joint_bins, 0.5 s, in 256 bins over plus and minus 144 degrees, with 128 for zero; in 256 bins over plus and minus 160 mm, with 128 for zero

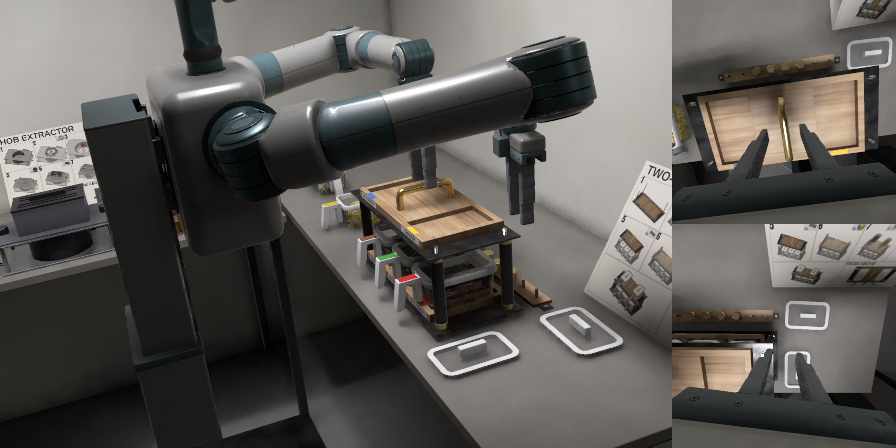R joints 104 33 -108 108 -82 77 -99, 573 -146 243, 0 -1 -100, -14 -99 1, 42. L joints 91 32 -86 123 92 -93 90, 487 102 259, 0 -1 -100, 0 -100 1, 57. Torso joints 777. Base. Camera -117 -1295 820, 25 89 -39, 94 -32 -12

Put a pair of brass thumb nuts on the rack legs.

123 114 128 112 128 127 123 83 130 137 129 122 129 126 116 79 128 128 128 128
